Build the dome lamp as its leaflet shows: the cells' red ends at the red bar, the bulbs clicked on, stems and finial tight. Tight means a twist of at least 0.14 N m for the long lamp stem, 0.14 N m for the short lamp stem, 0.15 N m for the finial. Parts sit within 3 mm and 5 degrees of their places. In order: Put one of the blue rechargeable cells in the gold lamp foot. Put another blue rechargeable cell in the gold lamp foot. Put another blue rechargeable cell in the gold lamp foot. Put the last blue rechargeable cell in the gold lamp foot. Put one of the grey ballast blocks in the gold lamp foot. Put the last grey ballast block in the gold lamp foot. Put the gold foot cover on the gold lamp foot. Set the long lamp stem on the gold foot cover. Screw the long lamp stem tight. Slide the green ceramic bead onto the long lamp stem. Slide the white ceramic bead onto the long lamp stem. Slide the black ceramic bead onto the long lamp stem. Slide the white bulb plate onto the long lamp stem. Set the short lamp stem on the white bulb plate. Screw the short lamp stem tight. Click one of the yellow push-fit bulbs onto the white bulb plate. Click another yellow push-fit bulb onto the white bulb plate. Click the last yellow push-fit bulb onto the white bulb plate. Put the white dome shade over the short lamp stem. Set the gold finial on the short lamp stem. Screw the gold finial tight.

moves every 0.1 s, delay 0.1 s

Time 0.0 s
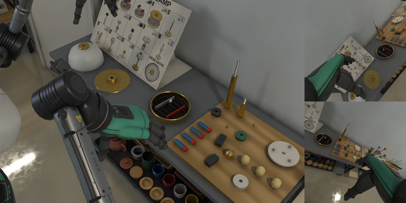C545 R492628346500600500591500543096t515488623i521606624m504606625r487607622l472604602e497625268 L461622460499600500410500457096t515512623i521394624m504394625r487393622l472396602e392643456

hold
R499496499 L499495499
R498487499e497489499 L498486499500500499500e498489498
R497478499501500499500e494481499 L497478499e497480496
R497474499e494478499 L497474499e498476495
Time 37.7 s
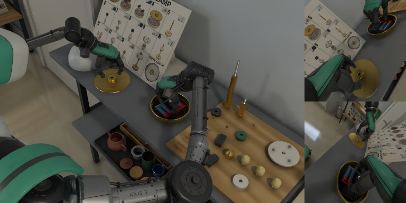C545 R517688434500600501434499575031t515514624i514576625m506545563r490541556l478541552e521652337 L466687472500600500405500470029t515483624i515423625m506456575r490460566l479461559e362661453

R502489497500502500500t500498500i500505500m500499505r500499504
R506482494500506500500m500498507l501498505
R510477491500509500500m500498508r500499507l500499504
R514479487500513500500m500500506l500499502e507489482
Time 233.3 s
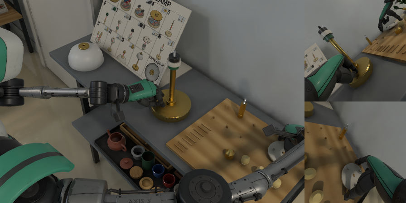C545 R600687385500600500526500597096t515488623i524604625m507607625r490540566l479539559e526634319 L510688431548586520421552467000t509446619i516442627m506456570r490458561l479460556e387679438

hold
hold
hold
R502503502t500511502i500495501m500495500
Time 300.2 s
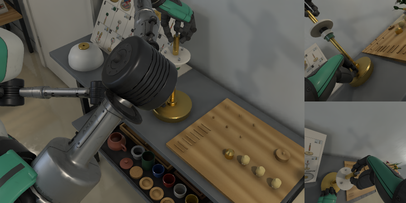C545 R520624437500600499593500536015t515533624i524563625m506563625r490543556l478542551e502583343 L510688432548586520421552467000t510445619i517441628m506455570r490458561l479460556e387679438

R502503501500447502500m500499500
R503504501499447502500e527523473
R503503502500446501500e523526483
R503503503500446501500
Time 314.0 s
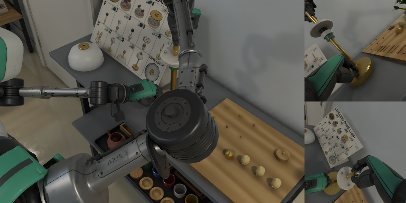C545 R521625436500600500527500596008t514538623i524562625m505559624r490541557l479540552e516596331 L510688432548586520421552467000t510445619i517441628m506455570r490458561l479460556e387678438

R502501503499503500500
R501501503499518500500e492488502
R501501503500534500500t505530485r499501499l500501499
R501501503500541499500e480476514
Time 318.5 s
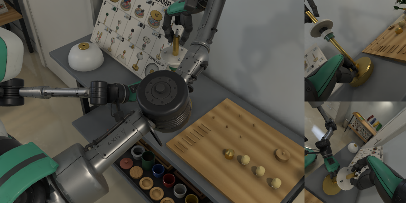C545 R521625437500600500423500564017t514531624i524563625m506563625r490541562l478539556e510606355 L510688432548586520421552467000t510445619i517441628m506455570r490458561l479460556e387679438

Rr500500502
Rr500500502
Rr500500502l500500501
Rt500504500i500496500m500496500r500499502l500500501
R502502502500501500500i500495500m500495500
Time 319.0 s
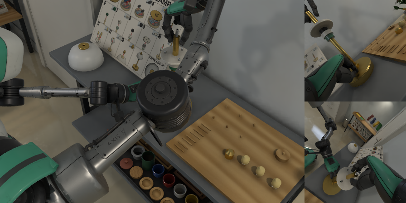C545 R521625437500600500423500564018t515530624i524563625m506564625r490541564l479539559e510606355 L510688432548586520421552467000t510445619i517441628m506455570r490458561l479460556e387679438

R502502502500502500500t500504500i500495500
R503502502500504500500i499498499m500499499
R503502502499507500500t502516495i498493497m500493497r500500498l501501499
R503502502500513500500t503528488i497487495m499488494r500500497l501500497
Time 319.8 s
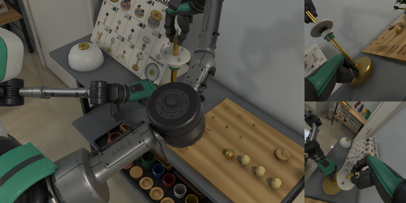C545 R521625437500600499456501590009t514536624i524558625m507560625r490540562l479539556e517603339 L510688432548586520421552467000t510445619i517441628m506455570r490458561l479460556e387679438

R502502502500542500500m499483492r500500497l500500498e499481475
R502502502500542500500
R502501502500536500500t508530485r500501497l500501498
R502501502500520500500
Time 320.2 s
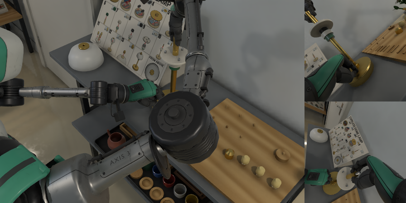C545 R521625437500600500510500600007t511537623i526557625m507560625r490540559l479539554e517597332 L510688432548586520421552467000t510445619i517441628m506455570r490458561l479460556e387679438

Rt510530485m497481490l500501498
hold
Rt511530485m499482491r500501499l500501499
Rt511530485i495483492m504493497
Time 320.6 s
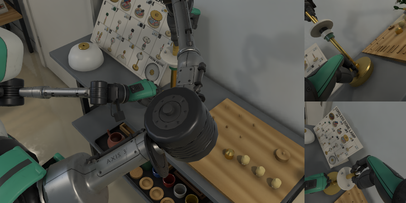C545 R520625436500600500527500596002t512538623i526558625m502552622r490541557l479540552e516595331 L510688432548586520421552467000t510445619i517441628m506455570r490458561l479460556e387679438

R503501503500507500500i494481492m504496498l500501499
R501501503500523500500m502495497r499501499
R500501504499537500500e483478510
R500501505499543500500t506528486i493479491r499502499e477475518
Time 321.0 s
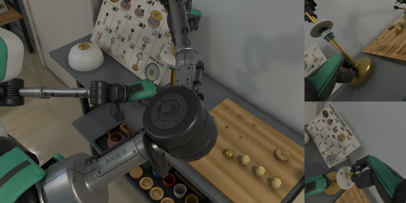C545 R521625436500600500548500588003t516539623i526561626m505552622r490542556l478541551e512590332 L510688432548586520421552467000t510445619i517441628m506455570r490458561l479460556e387678438

R501501505500544499500e475479524
R502501505500544499500e474484529
R502500505499537500500i496475489m501496498e477490529
R502500504499520500500i497477491
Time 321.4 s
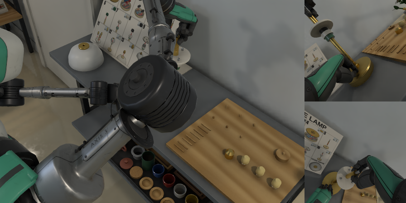C545 R520626437500600501588500548004t515538623i523563626m505552622r489543556l478542551e504584340 L510688432548586520421552467000t510445619i517441628m506455570r490458561l479460556e387679438

Ri496474489
hold
hold
hold
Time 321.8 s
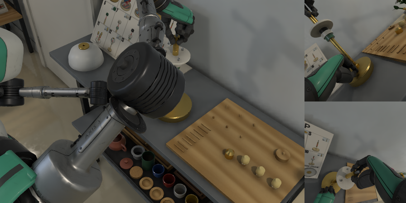C545 R520626436500600500595500532004t514538623i527561626m506553622r489543556l478542551e501583344 L510688432548586520421552467000t510445619i517441628m506455570r490458561l479460556e387679438

R502500505500516500500
R502500505500531500500
R501500506500535500500t509529485i492476488m500495498e482509535
R501500505500536500500
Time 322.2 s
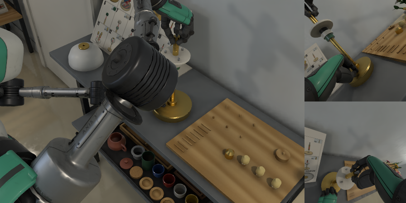C545 R520626437500600500600500503003t512538623i528559626m506554623r489543556l478542551e496584353 L510688432548586520421552467000t510445619i517441628m506455570r490458561l479460556e387679438

R502500505500536500500t513529485
R502500505500534500500i494478489m500493497
R500500505500521500500t517530485i496478489
R500500504500508501500
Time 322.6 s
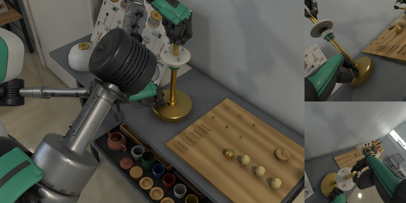C545 R520626437500600500589499455002t508539622i527557625m506555624r489543556l478542551e488591366 L510688432548586520421552467000t510445619i517441628m506455570r490458561l479460556e387679438

Rt518528485i492477488
Rt519528485i498476489
Ri500477490m500497499
R502502503500500500500t518528486m499493496
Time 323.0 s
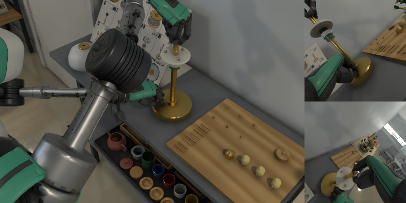C545 R520626437500600500588500452002t510539622i522560625m506551622r489543556l478542551e488591367 L510688432548586520421552467000t510445619i517441628m506455570r490458561l479460556e387679438

hold
Rt516527486i503479491
hold
Rt502526487i502483494m500496499
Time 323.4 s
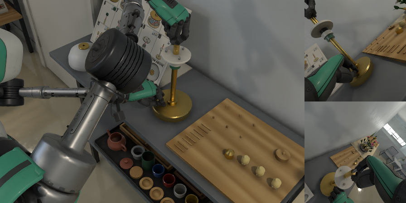C545 R519626436501600500588499452000t518545621i522555624m505546619r489543556l478542551e489590366 L510687432548585520421552467000t510445619i517440628m506455570r490458561l479460556e387679438

Rm500497499
hold
Rm500497499 Li502518495
R502502508t502515491i496485494
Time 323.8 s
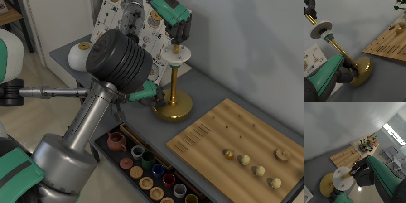C545 R520626436501600500587499451000t516552618i525555625m505544619r489543556l478542551e489590366 L510688432548585520421552467000t510445619i517439628m506455570r490458561l479460556e387679438

R502502509500498501500t500504497i498492497m500503502r500499502l500500502
R502502509500496501500t499487503i500503500m501513505r500499505l501499503
R501502508500491501500t498477505i500510501m501518506r500497509l500499506
R501502507499483502500t498475506i500510501m501519507l500498504
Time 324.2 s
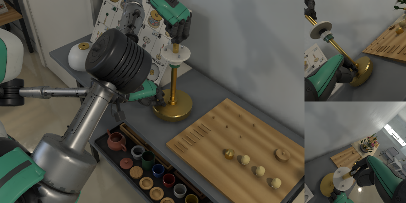C545 R520625436501600500589499455000t516551618i525557625m505545619r490542559l478541553e489590365 L510687432548585520421552467000t510445619i517440628m506455570r490458561l479460556e387679438

R502503506499466502500t498474506i499507501
R502504505499452501500t502480504i499502500r500500502l500500502e529486456
R502502501499448501500t501496501l501500502e531491452 L500520502
R501501499499447502500t501503500i500499500
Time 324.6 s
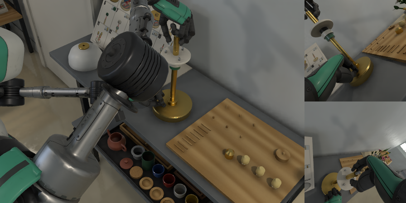C545 R520626438501600500600499508025t514524624i524565626m506563625r490540565l478540557e500585349 L510688432548586519421552467000t511445619i518440628m506455570r490458561l479460556e387679438

R501501500499446502500t501506500l501500501e531510458
R502503501500446502500l500500501
R502502502500446502500i499499499l500500501
R503502502500446501500e522526483
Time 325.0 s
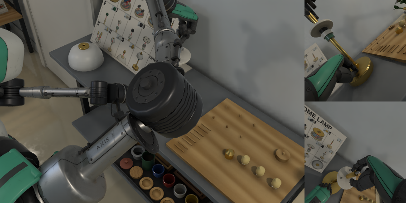C545 R520625437500600499572500570020t515529624i524564626m506563625r490540566l478540558e510589336 L510688432548586520421552467000t511445619i518440628m506455570r490458561l479460556e387679438

R503501502500447501500t500501500
R503501502500447502500
R504502502500446502500m501500499
R503502503500453502500e498516526
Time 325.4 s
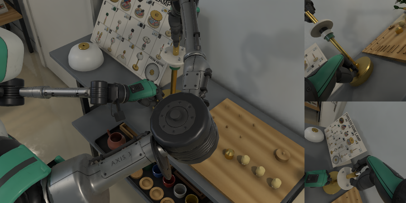C545 R521625437501600499490501599019t515530624i523563625m506564626r490540566l478540559e518603337 L510688432548586520421552467000t511445619i518440628m506455570r490458561l479460556e387679438

R502502503500473501500
hold
hold
hold
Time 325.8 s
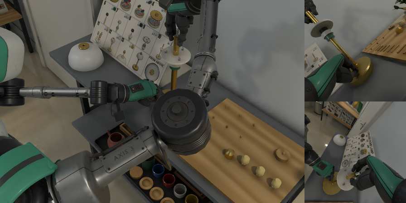C545 R521625437500600500457500590018t515530624i523564625m507564625r490540566l478540559e517605341 L510688432548586520421552467000t511445619i518440628m506455570r490458561l479460556e387679438

hold
Rt500503500i500497500m500497500
R503502502500501500500t500504500i500496500m500496500
R504502502500504500500
R503502502500506500500t500504500i500496500m499501500
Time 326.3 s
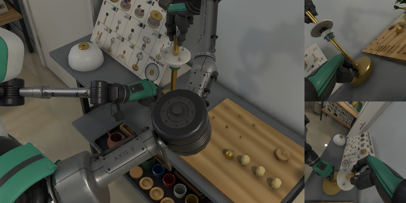C545 R521625437500600500460500592014t515533624i523561625m507562625r490540566l478540559e517605341 L510688432548586520421552467000t511445619i518440628m506455570r490458561l479460556e387679438

R503502501500511501500t500505498i500497499m499498499
R503502501500517501500t502518494i499491497m499491497r500500498l501500499
R503502501500522500500t503523490i498489495m499488495r500500497l501500497
R502501501500526499500t503521491i498488495
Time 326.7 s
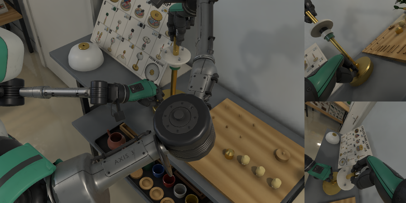C545 R521625437500600500478500598010t515536624i524560625m506561625r490540565l479540558e518604338 L510688432548586520421552467000t511445619i518440628m506455570r490458561l479460556e387679438

R502501502500528500500t504521491m500489495r500500497e496483488
R502501502500527500500t506521492r500500497l501501498
R502501502500517500500t508524490i496488496m500487494l501501498
R503501502500506500500t509527488i496486495m499485493r500500497l500501498
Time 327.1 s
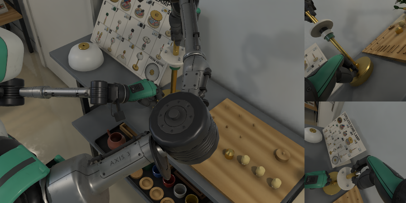C545 R521625437500600500517500598008t511537623i525558624m506561625r490540561l479540555e517598332 L510688432548586520421552467000t511445619i518440628m506455570r490458561l479460556e387679438

Rt511530486i496485494m499483492l500500498
Rr500501497l500500498
R503501501499502500500t512530485l500501498
R503501501499510500500i496485493r500501498
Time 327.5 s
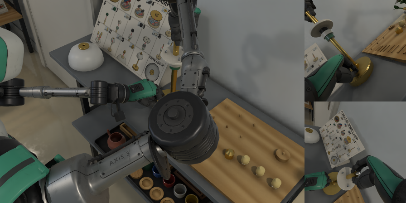C545 R521625437500600500519500598007t511537623i525558625m506561625r490541558l479541553e517597332 L510688432548586520421552467000t511445619i518440628m506455570r490458561l479460556e387679438

R503501502500519500500
R503501501500523500500t513530485m499483491r500501499l500500499
R503501501500524500500
R503501501499524500500
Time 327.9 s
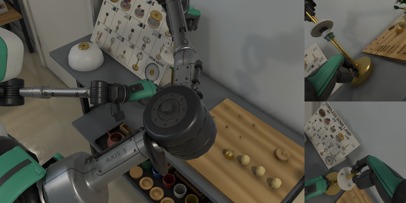C545 R520625437500600500544500590007t509538622i525557624m506562625r490542557l478542551e515594332 L510688432548586520421552467000t511445619i518440628m506455570r490458561l479460556e387679438

R503500501499524500500t517530485m499481490r500501499e488486509
R503500501499525500500
R504500501500523500500
R504500500500515500500t520530485
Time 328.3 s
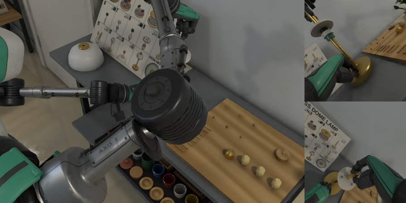C545 R520626437500600500572500569006t508538622i524555624m507562625r490543556l478541551e511589336 L510688432548586519421552467000t511445619i518440628m506455570r490458561l479460556e387679438

hold
hold
R503500500499501500500t522530484i496487494m498480489
R502501501500500500500
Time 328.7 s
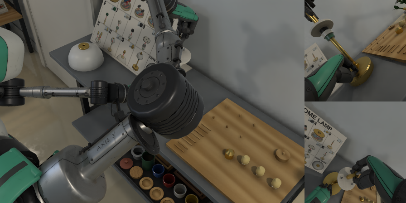C545 R520626437500600500578500563005t508538622i525556624m505561625r490543556l478541551e509588337 L510688432548586519421552467000t511445619i518440628m506455570r490458561l479460556e387679438

hold
Rt510528486i496487494m504489495
hold
R502502502500500500500
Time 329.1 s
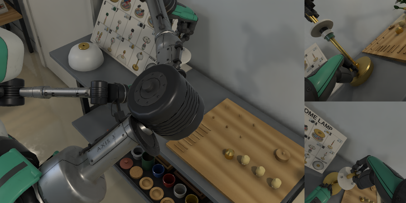C545 R520626437500600501578499563002t510540622i526558625m502557623r490543556l478541551e509588337 L510688432548586520421552467000t511445619i518440628m506455570r490458561l479460556e387679438

R502502503t509528487i495484494m503487494
hold
Lt504508503i501516495
Rt508528486i493482493m501485493 Li501517495
Lt503509502i502515496
R502502504499500501500t507525488i494483494m501486494 L499518501t504508503i501516496
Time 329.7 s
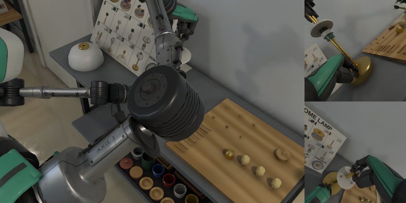C545 R520625437501600501577499563002t511541622i527559625m504557624r490543556l478541551e509588337 L510688432548586520421552467000t511446618i518441627m506455569r490458561l479460556e387679438

R504501503t507510496i496494497m503496498r500498502l500499501 L498515500t504507503i501516495
R504501503499500501500t505489502i498507500m504509501r500498506l501498506 L497508499
R503501503499499501500t505481502i497514500m503516502l501497506 L494499498499500504500t504506504
R502498503t504481501i497513500m502518502l501499507 L488489495499500505500i500517495
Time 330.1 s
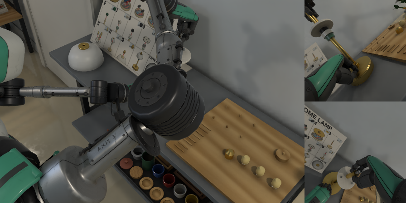C545 R521625437500600500577500563011t512535623i525562625m505560624r490541560l478540554e509588337 L509688432546587519420550467000t511448619i518443627m507456569r490458561l479460556e387678439

R499492501t503486500m501510501r500500502 L480478492498500505500t505502502
R499483498500498500500t500495500i500503500m500503500r500500502 L475471492498501506500t505498500i500512496m500500499l500500499
R501477496500497500500t500501500m500499500r500500502 L472473495498503508500t506495499i502512495r500500499
R504478492500494500500i500499500r500500502 L475476503498505509500t506494498i502513495m500500498
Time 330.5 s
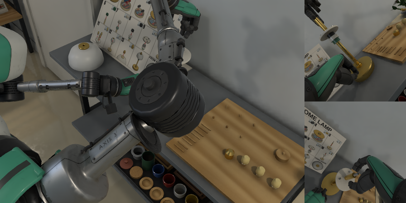C545 R521620437500600500576500565039t516519624i524573625m506574626r490540563l479539559e509587337 L500679429539590517416543466000t510454622i517449625m507456569r490459561l479460556e384674443

R507484488500490500500r500500502 L481480515498509509500t506495499i501510496r500500499l500500499e489477518
R510493484500486500500r500500502 L486482524498512510500t506497500i500505498m499500500
R511502481499484500500 L489483530498513510500t507495500i501506498m500500501r500500501l500500501
R512507479499483501500e513512474 L490484532498514509500t506499501i500502500m500500501r499500500l501500500
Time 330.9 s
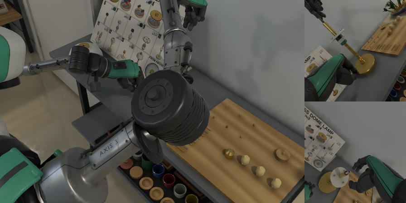C545 R524614432500600500566500575036t516521624i524572625m506573625r490540565l479539559e511588331 L492671434529595511408531476000t509456622i517452625m506456567r490459560l478460555e381667448

R512509479500483501500 L491484534499515509500t506502501i500498501m500500502r500500502l501500501
R512509479500482501500 L491484534499515509500t506501500i501502499m500500503r500501502l501500502
R512509479500482500500 L491485533498515509500t505500500i502504499m500500501l500500501
R512509479500482500500 L492486533498515509500r500500499
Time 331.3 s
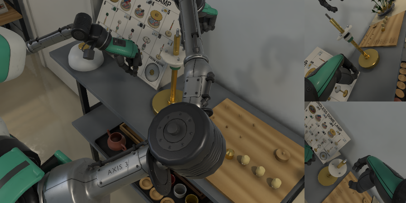C545 R529618423500600500544500590036t515521624i524572625m506573625r490540566l479539559e517594321 L487665448517598504402517496000t510455622i517448626m506456570r490459562l479460556e379657453

R512510479500482501500 L492485532499514509500m500500498l500500499
R512509479500483501500 L492486531500514509500
R512510478499483501500 L492488528500513508500t503500500
R512509478499482500500e503511486 L494490522499510506500i500503499l500500499
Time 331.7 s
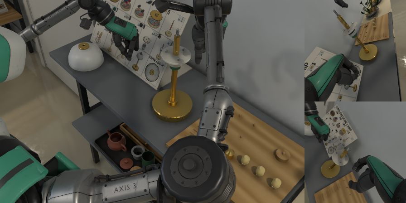C545 R535622413500600500516500599036t515521624i524572625m506573625r490540566l479539559e522604311 L483658464502600500402502521000t511455622i519449626m506456569r490459561l479460556e386647455

R512509479500482500500 L496493515499506505500
R511509480500483501500 L497496508500504503500t503500500
R510508481499485501500 L499498503t503500500
R509506485500488500500 Li500501500
